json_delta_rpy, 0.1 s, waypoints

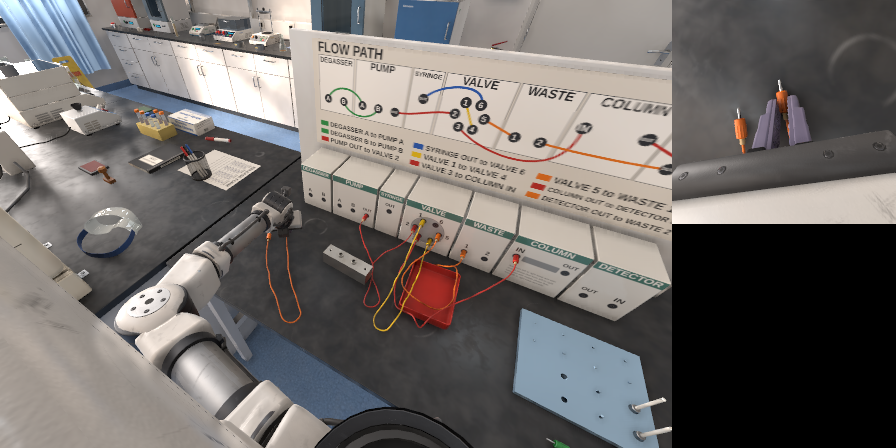R 710 501 20, 40 30 -87, 61 -80 0, 11. Base. Head 30 44. Camera 241 41 660, 62 36 -69, 50 -87 0

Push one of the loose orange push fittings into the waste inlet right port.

{"arm": {"position": {"x": -0.2, "y": -0.2, "z": 42.4}, "rotation": {"roll": -0.2, "pitch": -0.2, "yaw": 0.2}, "grip": 0.00}, "base": {"forward": 0.0, "left": -0.2, "turn_left": 0.0}, "head": {"pan": -0.2, "tilt": 0.0}}
